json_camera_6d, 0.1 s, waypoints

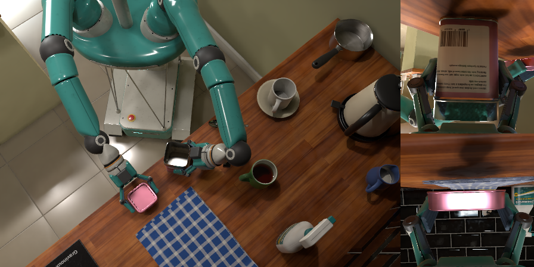R -175 208 1089, 56 79 27, 76 -61 22, 81. L -64 81 1113, -72 12 69, -15 94 -32, 73. Camera 1139, 1 -32 -95
{"right": {"position": [-0.175, 0.208, 1.089], "rotation": [-0.333, -0.084, 0.939, 0.760, -0.613, 0.215], "gripper": 0.081}, "left": {"position": [-0.064, 0.081, 1.113], "rotation": [0.679, 0.332, 0.656, -0.152, 0.936, -0.317], "gripper": 0.073}}

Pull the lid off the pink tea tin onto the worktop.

{"right": {"position": [-0.175, 0.211, 1.101], "rotation": [-0.334, -0.083, 0.939, 0.759, -0.614, 0.216], "gripper": 0.071}, "left": {"position": [-0.064, 0.081, 1.113], "rotation": [0.676, 0.329, 0.659, -0.143, 0.936, -0.320], "gripper": 0.063}}
